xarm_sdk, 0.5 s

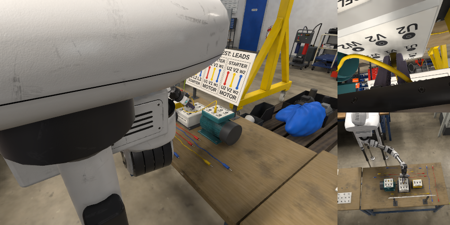R 787 481 100, 74 -9 -67, 10 99 -2, 12. Base. Camera 105 -306 610, 48 74 -47, 84 -55 -1
arm.set_servo_cartesian([787.0, 481.0, 99.8, -178.1, 48.0, 175.4])
arm.set_gripper_position(91)
base.move(0.0, 0.0, 0.0)

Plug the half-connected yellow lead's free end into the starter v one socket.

arm.set_servo_cartesian([786.1, 480.3, 100.2, -178.1, 48.0, 175.4])
arm.set_gripper_position(190)
base.move(0.0, -0.1, 0.0)
